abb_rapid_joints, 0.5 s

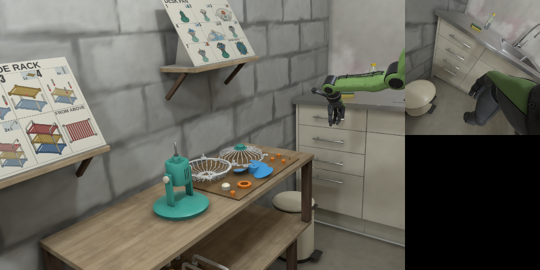R joints 18 34 62 -85 96, 446 -544 129, 7 6 -100, -30 -95 -8, 38, tips 15 20 124, 24 73 125, 6 73 125, -10 40 66. Torso joints 873. Base. Camera 232 1288 613, 44 -86 -27, -90 -44 -7
MoveAbsJ [18.5,34.5,61.8,-84.6,96.1], vmax, fine, tool0;
g_MoveTo 38.1;
Set_thumb [15.0,20.3,123.9];
Set_index [23.6,73.4,125.1];
Set_middle [6.5,73.4,125.0];
Set_ring [-10.0,40.3,66.3];
Set_torso [872.8];
Set_base [0.0,0.0,0.0];

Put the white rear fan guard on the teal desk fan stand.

MoveAbsJ [18.8,34.4,61.4,-84.6,96.5], vmax, fine, tool0;
g_MoveTo 38.4;
Set_thumb [15.1,20.0,124.0];
Set_index [23.6,73.3,125.0];
Set_middle [6.5,73.2,125.4];
Set_ring [-10.0,40.3,66.5];
Set_base [65.9,2.8,5.3];
